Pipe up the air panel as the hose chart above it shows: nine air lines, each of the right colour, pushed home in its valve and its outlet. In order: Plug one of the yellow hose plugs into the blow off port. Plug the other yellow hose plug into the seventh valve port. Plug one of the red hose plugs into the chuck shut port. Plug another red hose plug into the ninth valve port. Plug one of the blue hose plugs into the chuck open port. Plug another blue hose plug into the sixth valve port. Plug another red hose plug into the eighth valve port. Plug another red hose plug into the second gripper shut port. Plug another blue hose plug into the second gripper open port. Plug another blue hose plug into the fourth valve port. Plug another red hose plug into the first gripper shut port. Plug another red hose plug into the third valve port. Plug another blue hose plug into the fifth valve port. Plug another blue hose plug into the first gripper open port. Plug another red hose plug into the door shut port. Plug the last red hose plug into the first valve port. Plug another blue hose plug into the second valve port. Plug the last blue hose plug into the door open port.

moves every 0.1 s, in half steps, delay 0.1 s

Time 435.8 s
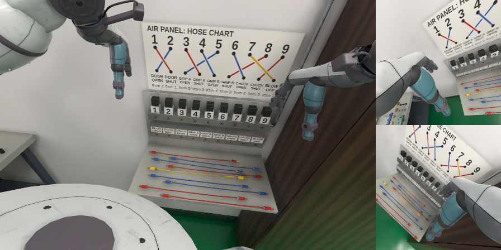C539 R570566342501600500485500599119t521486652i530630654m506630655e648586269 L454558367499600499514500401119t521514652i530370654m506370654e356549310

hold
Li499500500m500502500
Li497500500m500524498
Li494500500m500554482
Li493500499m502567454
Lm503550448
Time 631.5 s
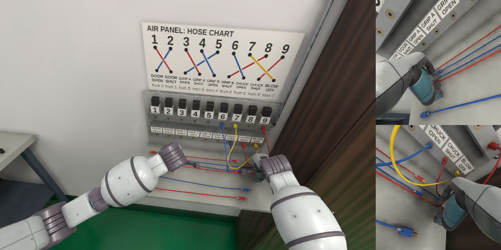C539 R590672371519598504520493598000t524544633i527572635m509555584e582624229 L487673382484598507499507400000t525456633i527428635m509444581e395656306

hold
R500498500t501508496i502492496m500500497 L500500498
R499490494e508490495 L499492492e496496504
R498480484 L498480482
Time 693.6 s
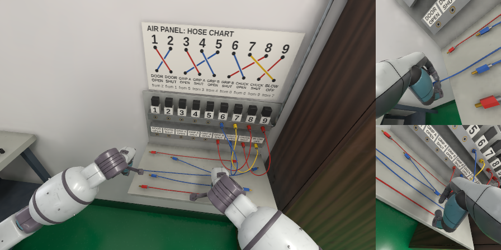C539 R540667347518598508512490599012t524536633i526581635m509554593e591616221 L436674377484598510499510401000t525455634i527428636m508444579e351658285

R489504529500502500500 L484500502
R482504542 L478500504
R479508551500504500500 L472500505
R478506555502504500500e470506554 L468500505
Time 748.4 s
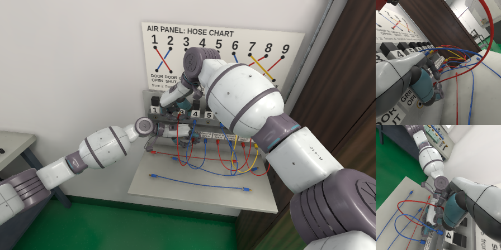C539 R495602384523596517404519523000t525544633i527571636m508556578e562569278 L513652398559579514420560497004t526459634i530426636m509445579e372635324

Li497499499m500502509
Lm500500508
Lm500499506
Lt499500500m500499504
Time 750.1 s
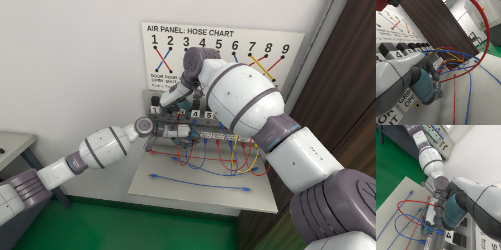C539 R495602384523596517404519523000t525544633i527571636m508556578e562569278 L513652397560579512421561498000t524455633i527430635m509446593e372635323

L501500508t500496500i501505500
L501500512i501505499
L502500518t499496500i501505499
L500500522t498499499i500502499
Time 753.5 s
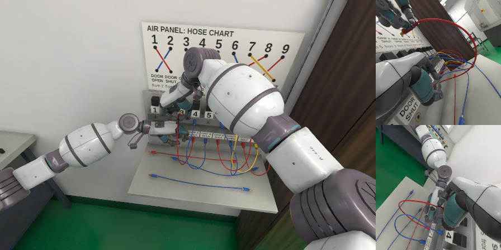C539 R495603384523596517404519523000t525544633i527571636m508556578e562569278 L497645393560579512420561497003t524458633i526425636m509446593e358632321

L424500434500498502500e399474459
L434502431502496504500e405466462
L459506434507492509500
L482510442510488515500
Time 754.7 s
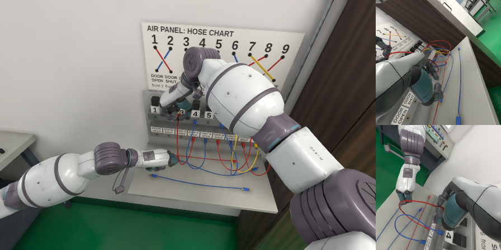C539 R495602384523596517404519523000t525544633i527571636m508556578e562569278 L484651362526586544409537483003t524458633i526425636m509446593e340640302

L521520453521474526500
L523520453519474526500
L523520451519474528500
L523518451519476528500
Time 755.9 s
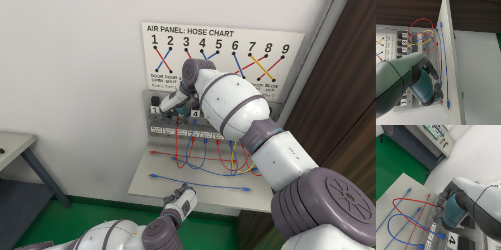C539 R494614392522596515404519523000t525544633i527571636m508556578e556573282 L493661337460560570416507446003t524458633i526425636m509446593e386669283

R508544533494502501500t500505498i501493495 L502504496500498504500
R511536529494502501500t500506498i501492495 Le501496506
R511532525494502501500t501507497i502491495
R508524519496502498500t501508497
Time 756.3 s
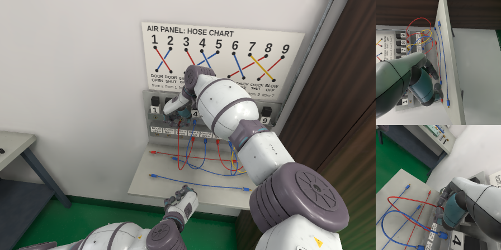C539 R496623398522597510405519523000t524543633i527570635m508556579e548576286 L493661337458558570417505445003t524458633i526425636m509446593e389670283

R506518513m500500499 L502502500500500500500
R503508506500500500500t500505498i501493496 L500500500
R502500502500500500500t500503499i501495497
L500500498
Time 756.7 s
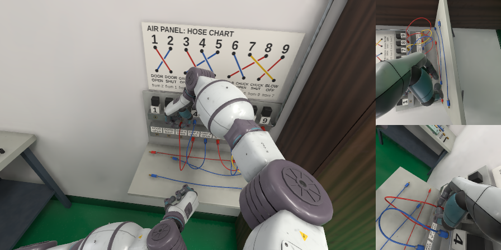C539 R497626401522597509405519523000t525544633i527570636m508556578e544576288 L493661337458558570417506445003t524458633i526425636m509446593e389669284

hold
hold
hold
R496498502
R495494507
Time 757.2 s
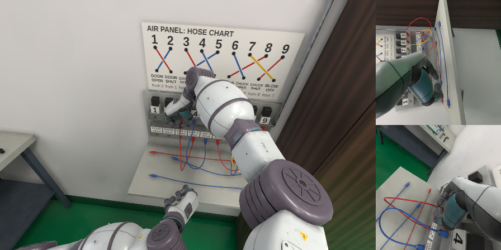C539 R497626401522597508405520523000t525543633i528570636m508556578e544576288 L493661336458558570417506445003t524458633i526425636m509446593e389669283

R495494509
R499498508
hold
hold
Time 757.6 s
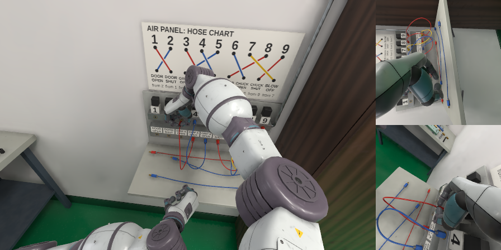C539 R496625402522597508405520523000t525543633i528570636m508556578e542575290 L493661336458558570417506445003t524458633i526425636m509446593e389669283

R500496500
R500494500
R500492500
hold
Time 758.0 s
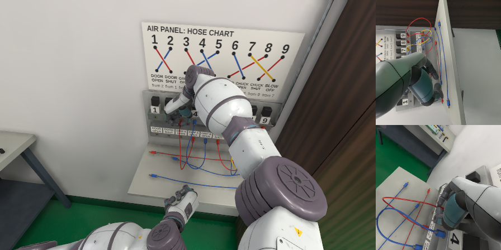C539 R497625402522597508405520523000t525543633i528570636m508556578e542575290 L494661336458558570417505445003t524458633i526425636m509446593e389669283

R500500500
R500504502
R500508502
R498508500
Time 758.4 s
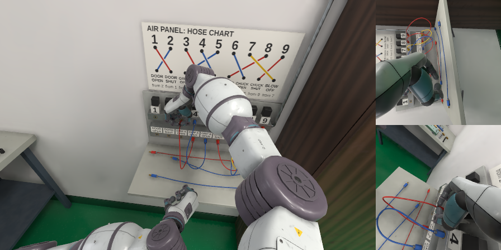C539 R497624402522597508405520523000t525543634i528570636m508556578e542575290 L493661336458558570417506445003t524458633i526425636m509446593e389669283

R498508500
R500506500
hold
R500498502
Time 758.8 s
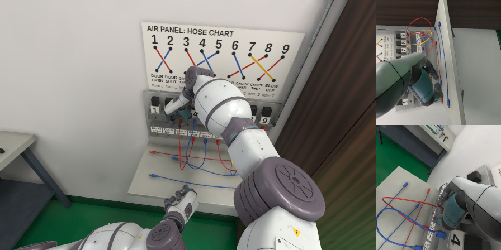C539 R496626402522597509405520523000t525543634i528570635m508556578e541576290 L493661336458558570417506445003t524458633i526425636m509446593e389669283

R500494502
R500492502
Rt500504498
R500496502
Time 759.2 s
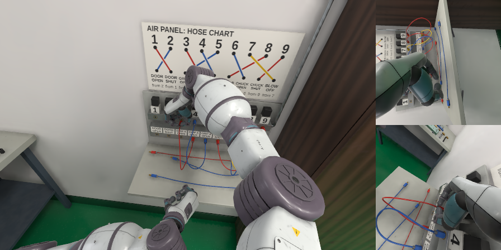C539 R497625403522597508405520523000t525543634i528570635m508556578e541576290 L493661336458558570417506445003t524458633i526425636m509446593e389669283

Rt500505498i501494497
Rt500504498i501495497
Rt500505498i501494496
Rt500508497i501492495m500500501
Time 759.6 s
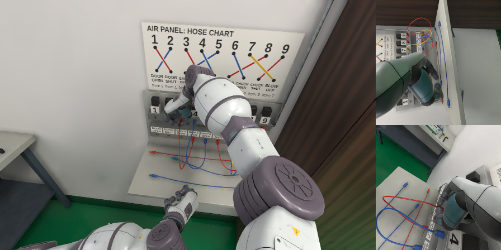C539 R496625403522597508405520523000t525543634i528570635m508556578e541575290 L494661336458558570417506445003t524458633i526425636m509446593e389669283

Rt501512495i502488493
Rt502516492i503485490
Rt502517492i503484490
Rt502515493i503485491
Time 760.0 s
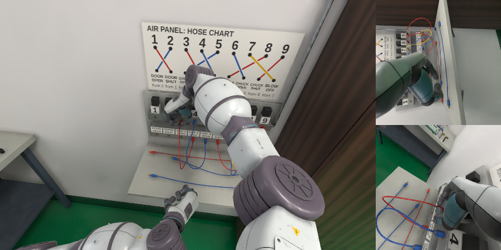C539 R497625403522597508405520523000t525544634i527570635m508556579e541575290 L493661336458558570417506445003t524458633i526425636m509446593e389669283

Rt502517492i504484490
hold
hold
R500502502
R498502504
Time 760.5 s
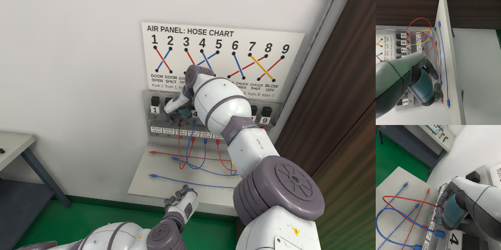C539 R497625403522597508405520523000t524544634i527571636m508556579e541575290 L493661336458558570417506445003t524458633i526425636m509446593e389669283

R499502506
R501500508
R503494508508498499500
R503490508518496498500e536500484
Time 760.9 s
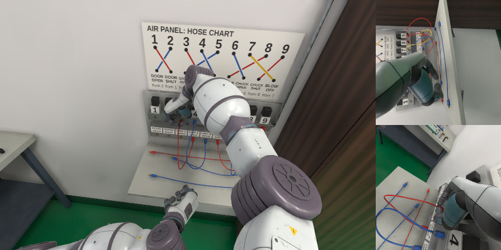C539 R496625403522597509405520523000t525544634i527570636m508556579e540575290 L493661336458558570417506445003t524458633i526425636m509446593e389669283

R505490508524494497500
R505490508522494500500
R505492510514498500500
R503496508
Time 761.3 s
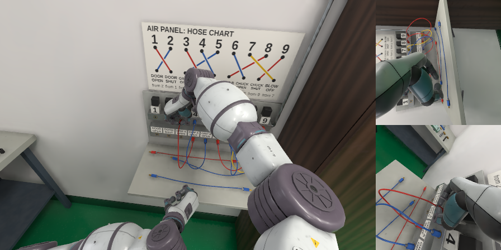C539 R497624404523594523404518522000t526544634i527571636m508556579e548577287 L494661336458558570417506445003t524458633i526425636m509446593e389670284

hold
hold
hold
hold
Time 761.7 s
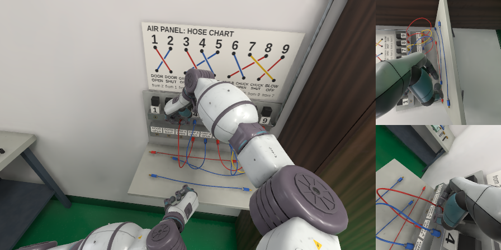C539 R497624405523594524404518523000t526544634i527571636m508556579e549577286 L493661336458558570417506445003t524458633i526425636m509446593e389670284

hold
Rt499516491m500500499
R502498504t500508496i502492495
R502498502t500499500i500499500m500500501
R500500500i500501500m500500501
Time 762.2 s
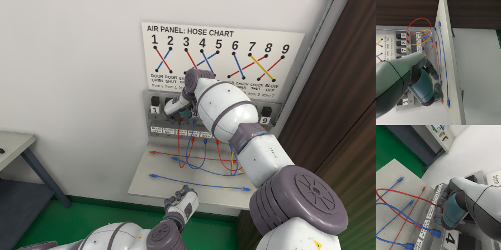C539 R497624405523594524404518523000t526544634i527571636m508556578e549577286 L493661336458558570417506445003t524458633i526425636m509446593e389670284

R500502496t500499500
R499504488496500500500t500499500i500501500
R500504482492500501500t500498500i500502500
R500502480490502501500t500496500i499505500
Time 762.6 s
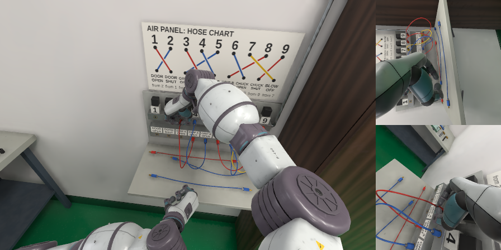C539 R497624404523594524404518523001t526542634i527572636m508556579e550577286 L493661336458558570417505445003t524458633i526425636m509446593e389670284

R500500482490502501500t499497500m500499504
R499500488492502501500t499499499i500502499m500500507
Rt498501499m500500507
Rm500500508
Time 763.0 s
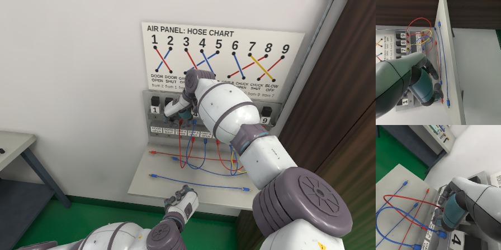C539 R497624400522596517404518522006t526539634i526577636m508555583e550577285 L493661336458558570417505445003t524458633i526425636m509446593e389670284

Rm500499506
Rt500502500i500498500m500499506
Rt500505500i500495500m500500503
R500498500
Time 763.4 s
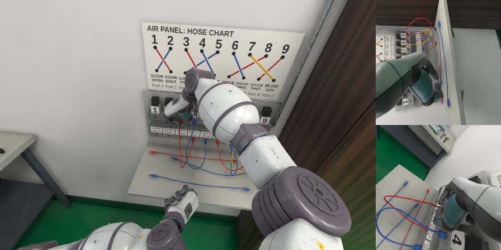C539 R496624400522596517404518523004t524541633i527576635m508554591e550577285 L493661336458558570417505445003t524458633i526425636m509446593e389670284

Rt500504500i501495500
R500498500500500498500t500503500i501495500
Rt500503500i501495500
R500498502t500504500i500495500
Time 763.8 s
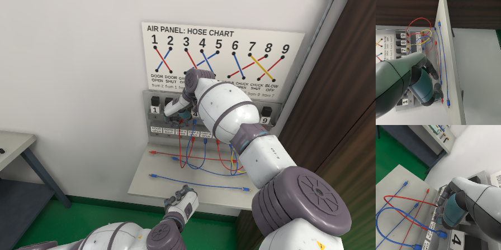C539 R497624400523596517404519523000t524546633i528570635m508554593e550577286 L494661336458558570417505445003t524458633i526425636m509446593e389670284

R501500506t500504500
R501500512t500504500i501495499
R504500518t500505499
R504498522t499501499i500498499
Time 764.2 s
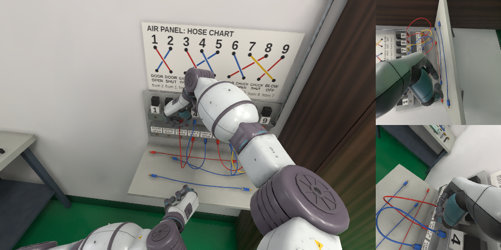C539 R497624400523596516404519523000t525548634i528566636m508554593e549577286 L494661336458558570417506445003t524458633i526425636m509446593e389670283

R505500526t499504497i500496497m500500498
R505502528t499508495i501493495m500499496
R507502523t500511495i502491495
Rm500500496
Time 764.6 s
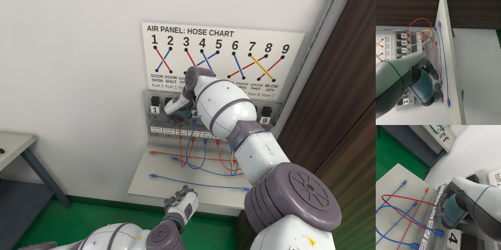C539 R497624402523596516404519522000t526547634i528565635m508554591e546576288 L493661336458558570417506445003t524458633i526425636m509446593e389670283

Rm500500496
Rm500500496
Rt498510495m500500496
Rm500500496
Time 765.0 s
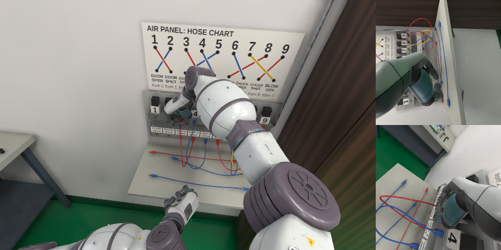C539 R497623402523596517404519522000t527548634i529565636m508554586e546576288 L493660336458558570417506445003t524458633i526425636m509446593e389670284

Rt498509496i500493496m500500498 Lt500501500i500501500
R506504515t498504497i500498497m500500503 Lt501498499i501503499m500500499
R503502512t497498499i499505499m500500508 Lt500499500i500502500m499500500
R503502508t497496500i499507500 Lt500499499i500502499
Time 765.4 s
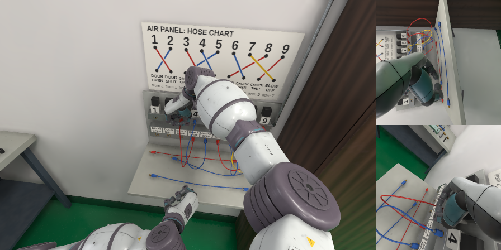C539 R497624402523596517404519522000t527548634i529566636m508554583e546576288 L493661336458558570417506445002t524458633i527426636m509445593e389670284

R500498502500502500500i499507501m500501507 Lt500496498i500504498m500500498
R498492498t496495501i498507502 Lt500501500i500501500m500500501
R495484492t499498500i498507502e510486497 L503500508t500498499i500503499m500500499
R490474483i499501500 L506500519t500501501i500498501m500500502
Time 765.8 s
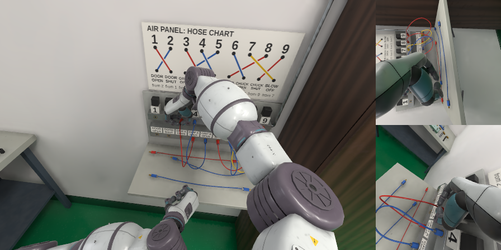C539 R497623402524596517405519523000t524544633i528573635m508554593e547576287 L494661337458558570417505445000t524455632i527429634m508446591e389670284

R488466467t501501500i500499500 L510500539t500500501m500500501
R484468449i500498500 L517502561
R486478427 L520504576
R484488407e569506454 L521510584e510480537
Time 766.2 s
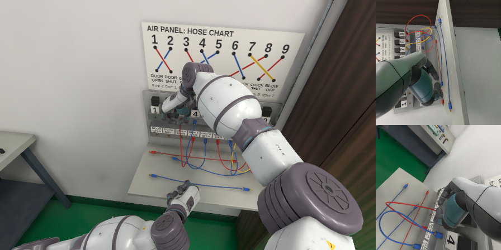C539 R494617396524596517405520523000t524544633i527574636m508555593e553574284 L495661344457558570417505445000t524456633i527428635m508446593e391668286

R486496395e573508446 L518518587e504480536
R490500390e570510444 L513522585e501482532
R503508399502502500500e570516440 L508526578e501486526
R525520415506506499500e569520434 L508526572e501488524
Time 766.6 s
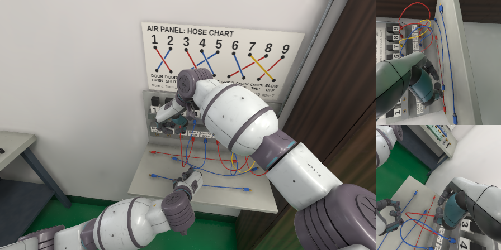C539 R492615376524595518405520524000t524544633i527573636m508555593e567575274 L500664361457557570417505445000t524456633i527427635m508446593e393664293

R552532440512510499500e568524426 L507520562
R578544461518512498500e567528418 L507514544
R594550476522514496500e567532412 L503510524
R598554479524516495500e563536411
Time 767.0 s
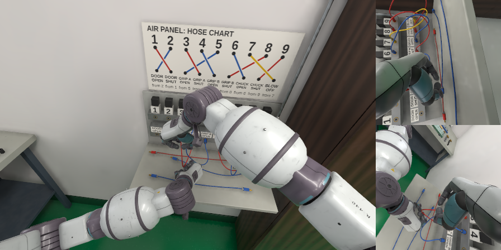C539 R501621363527593525407519531000t524544633i527573636m508555593e581580259 L501669374457558570417505445000t524456633i527427635m508446593e394662298

R596554479526516495500e556536407
R596554479525516493500
R597552481527516493500
R599556483527516493500 L500502500
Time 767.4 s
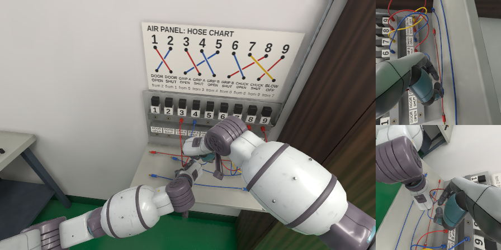C539 R522632359534586537412516545000t524544633i527573636m508555593e593587240 L501669375458558570417506445000t524456633i527427635m508446593e394662298

R599556481526516495500
R599554483526516495500
R597554483527516493500
R597556481527516493500
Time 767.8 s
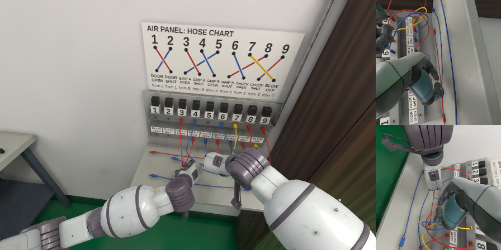C539 R542643356543577547419510557000t524544633i527573636m508555593e599596221 L501669375458558570417506445000t524456633i527427635m508446593e394662298

R597556481527516493500e507546415
R599556483527516493500e499548420
R592558492525516493500e491554435
R579558503521514494500
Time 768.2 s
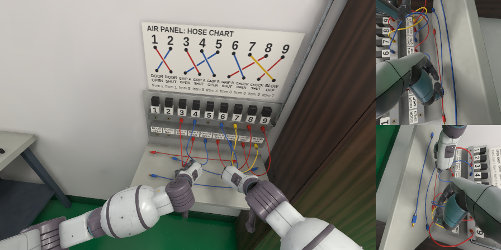C539 R563654353552566555426502567000t524544633i527573636m508555593e601605204 L501669375458558570417506445000t524456633i527427635m508446593e394662298

R559556524517510494500
R537552544
R518544550506502497500
R507532544
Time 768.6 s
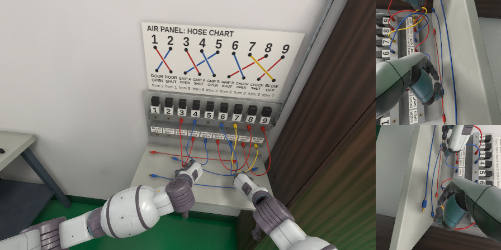C539 R576665356557558558431496572000t524544633i527573636m508555593e597615200 L501669375458558570417506445000t524456633i527427635m508446593e394662298

R501520526
hold
R500500502
hold
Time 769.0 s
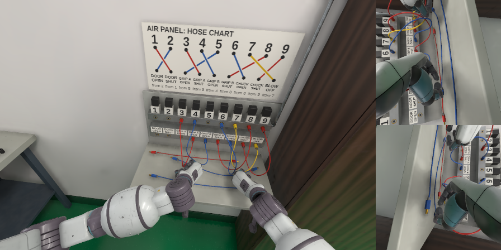C539 R577669363558557559431495572000t524544633i527573636m508555593e594618205 L501669375458558570417505445000t524456633i527427635m508446593e394662298

hold
hold
hold
R498500502
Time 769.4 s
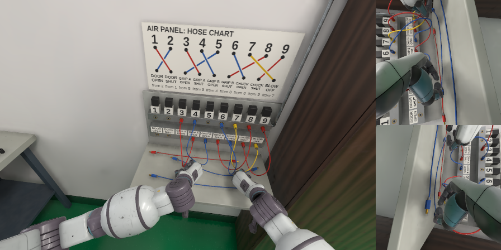C539 R577669362558556559431495572000t524544633i527573636m508555593e594618205 L501669375458558570417505445000t524456633i527427635m508446593e394662298

L500500500
hold
L500502502
hold
R502500502t500501500i501498500 L500500504t500498500i500501500
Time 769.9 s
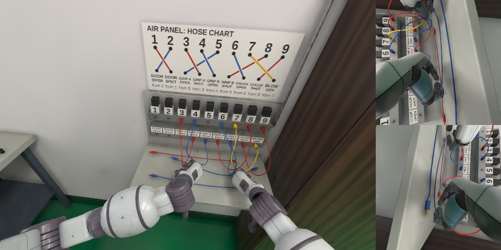C539 R577669363558556559431495572000t524544633i527573636m508555593e594619205 L501670375458558570417506445000t524456633i527427635m508446593e394662298

R504504520t500504500i501494500 L502504520t500495500i500504500
R508510539 L504508540
R511516561t499504500i500494500 L509514559t500496500i500505500
R514518571t500504500i501495499 L510516571t500496500i501505500
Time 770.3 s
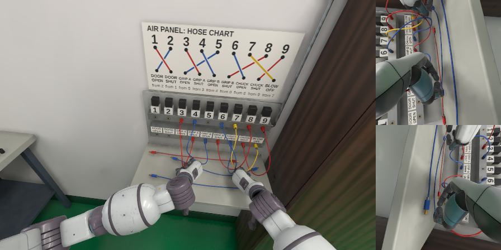C539 R578670366558556559431495572000t524547633i528569636m508555593e593619209 L501670379457557570417505445000t524453633i527430635m508446593e395661299

R512514569t500504500i501495499 L509516567
R508512557t500504500i501495499 L507512560t500496500i501505499
R505510544t500505499 L505512544t500496500i500505499
R503514528t500506499i500496498 L503514528t500495500
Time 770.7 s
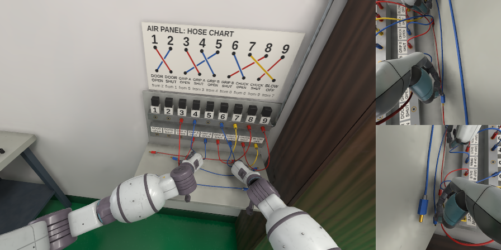C539 R581673380558557559431495573000t524549634i528565636m508555593e589618221 L503674393457557570417505445000t524450634i528434636m508446593e398658303

R500512500t500502498i500498498 L500512500t500494499
R497508472t501504497i501495496m500500499 L497508474t501497497i501504497m500500499
R497504450t502507496i502492495m500499496 L495504454t502493495i502507495m500500496e480510486
R494504442t502510495i502490494 L494502446t502490494i502511494
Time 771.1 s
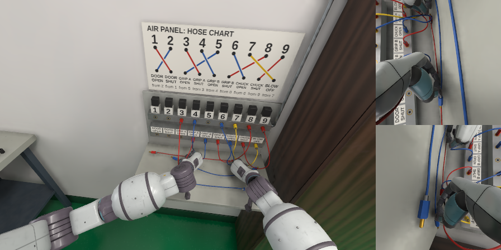C539 R581675382558557559431495573000t523550634i528565636m509555593e588619223 L503676394458558570417505445000t523449635i527434637m508446593e398658303

R496504442m500500496 L494500446i502511494m500500496
R494504444m500500496 L496500446t502490495m500500496
R496504442i502490494m500500496 L494502448m500500496
R496500444m500500496 L494498448m500500496
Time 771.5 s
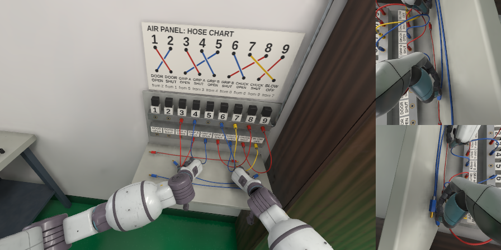C539 R579675370558556559431495572000t523551634i528565636m509554588e591621212 L502676383458558570416506445000t524449634i528435636m508446588e395661299

R495488454m500500496 L496486460m500500496
R497474470498500502500m500500496 L497472472m500500496
R502462484497504506500m500500496 L494462487497494494500m500500496
R509464489493508513500m500500496 L489464489493490489500m500500497
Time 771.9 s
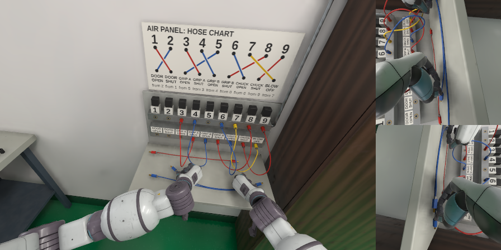C539 R578673361558557559431495572000t523551634i528565635m509554583e593621203 L501673374458558570416506445000t524449634i528435636m509445583e393663296

R513478487490514519500m500501497e518468498 L482478486488484483500m500499497e507508489
R520486480489516525500 L478488478483478478500e508514479
R521494476487518528500t501503498i501498498m500501498 L475496475483476474500
R521496476487518530500t501501499i501500500m500500502 L473494473483476474500
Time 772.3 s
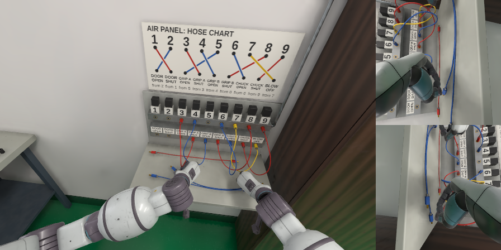C539 R580668357555567550438491578000t523551634i528565635m509555579e597615202 L498668371459568561424511436000t524449634i528435636m509445579e394665293

R521496476487520530500m500499505 L473494473483476476500
R521496476487520530500i500499499m500499506 L473498475483474476500
R522496478487520530500m500500504 L473498475483474474500
R524496477487518530500m500500502 L473498473483476474500
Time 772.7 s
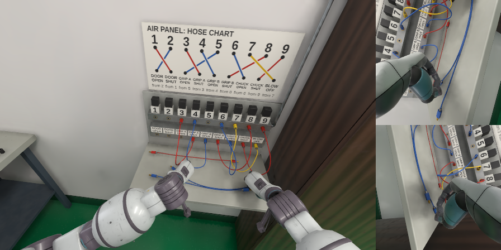C539 R584668352545581537452487587000t524550633i529566636m509554583e599611200 L492668365464582545438515423000t524449634i528435636m509445579e395669285

R521496476487518528500 L471496473483476476500
R521496476487518528500m500500501 L471498475483476476500
R522498478487518530500t500501499 L471498475483476474500e506514459
R524500477487518530500 L471498475483476476500e491508477
